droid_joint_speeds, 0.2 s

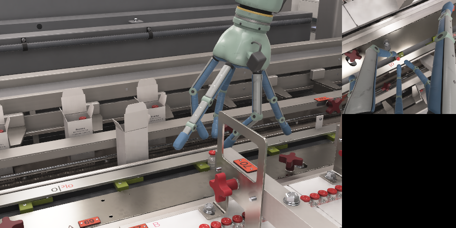R joints 5 23 -1 16 19 16 -30, 605 44 63, 8 22 -97, 96 23 13, 32, tips 0 -22 191, 137 -44 167, 13 18 191, -13 17 191, -137 -44 167. Torso joints 330. Camera 2 407 381, 85 -38 -36, -41 -91 -1

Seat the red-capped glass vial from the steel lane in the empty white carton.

[0.01, 0.05, -0.01, -0.06, -0.03, 0.04, 0.06, 0.83, 0.000, 0.000, 0.000, 0.000, 0.000, 0.000, 0.000, 0.000, 0.000, 0.000, 0.000, 0.000, 0.000, 0.000, 0.000, 0.000]
